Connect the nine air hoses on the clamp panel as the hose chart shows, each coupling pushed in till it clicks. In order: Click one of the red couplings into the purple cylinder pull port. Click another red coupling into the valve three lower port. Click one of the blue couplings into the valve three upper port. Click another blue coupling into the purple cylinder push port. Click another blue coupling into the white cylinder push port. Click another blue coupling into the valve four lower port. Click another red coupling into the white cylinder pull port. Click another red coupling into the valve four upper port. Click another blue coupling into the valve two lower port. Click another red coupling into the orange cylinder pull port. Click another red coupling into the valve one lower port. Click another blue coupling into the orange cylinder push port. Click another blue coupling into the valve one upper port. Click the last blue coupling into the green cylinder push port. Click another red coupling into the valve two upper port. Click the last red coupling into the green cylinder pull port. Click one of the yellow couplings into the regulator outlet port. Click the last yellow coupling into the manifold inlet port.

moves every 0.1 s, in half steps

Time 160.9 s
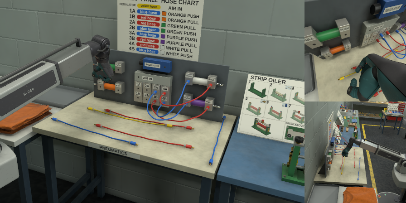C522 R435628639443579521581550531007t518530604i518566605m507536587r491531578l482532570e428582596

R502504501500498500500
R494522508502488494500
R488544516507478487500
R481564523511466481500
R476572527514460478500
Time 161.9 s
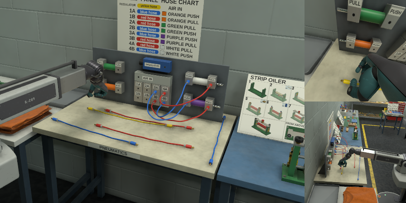C522 R425658649458590511556516581007t518530604i518566605m507536587r491531578l482532570e421609596

R478578516521462488500
R483572510516474492500
R491558506510486497500
R496534502
R502514501
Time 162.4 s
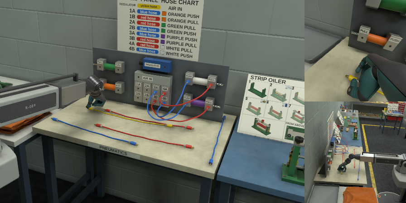C522 R422672651461591513542505590007t518530604i518566605m507536587r491531578l482532570e420625595

hold
hold
R501512498501500498500
R501524498
R500530500498498499500
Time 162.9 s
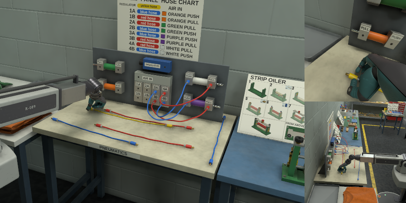C522 R422675650461591514542504591007t518530604i518566605m507536587r491531578l482532570e420628595

R502524501
R502516501500500500500
R501512498
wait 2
Ri499502503
hold
Rt500502500i499501502
